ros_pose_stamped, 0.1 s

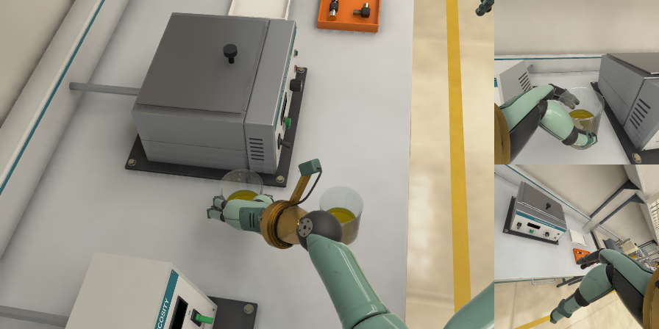R 329 14 301, 0 0 -100, 100 0 0, 81, tips 13 -10 103, 18 89 104, 3 90 105. L 441 397 83, 61 -36 -71, -51 -86 -1, 57, tips 13 -5 105, 18 -74 105, 4 -75 106. Camera 9 619 819, 53 -29 -80, -56 -83 -7
right_pose: {position: {x: 0.3288, y: 0.0141, z: 0.3009}, orientation: {x: 0.707, y: 0.707, z: -0.002, w: 0.000}}
right_gripper: {position: 0.0806}
right_thumb: {thumb_x: 0.0126, thumb_y: -0.0102, thumb_z: 0.1033}
right_index: {index_x: 0.0178, index_y: 0.0890, index_z: 0.1043}
right_middle: {middle_x: 0.0034, middle_y: 0.0896, middle_z: 0.1053}
left_pose: {position: {x: 0.4411, y: 0.3968, z: 0.0833}, orientation: {x: 0.891, y: -0.247, z: 0.369, w: 0.098}}
left_gripper: {position: 0.0574}
left_thumb: {thumb_x: 0.0133, thumb_y: -0.0049, thumb_z: 0.1045}
left_index: {index_x: 0.0178, index_y: -0.0745, index_z: 0.1053}
left_middle: {middle_x: 0.0037, middle_y: -0.0753, middle_z: 0.1055}

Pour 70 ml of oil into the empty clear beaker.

right_pose: {position: {x: 0.3284, y: 0.0142, z: 0.3010}, orientation: {x: 0.707, y: 0.707, z: -0.001, w: 0.000}}
left_pose: {position: {x: 0.4429, y: 0.3979, z: 0.0591}, orientation: {x: 0.893, y: -0.242, z: 0.367, w: 0.097}}
left_gripper: {position: 0.0425}
left_thumb: {thumb_x: 0.0157, thumb_y: -0.0379, thumb_z: 0.0985}
left_index: {index_x: 0.0168, index_y: -0.0521, index_z: 0.1034}
left_middle: {middle_x: 0.0049, middle_y: -0.0622, middle_z: 0.1037}
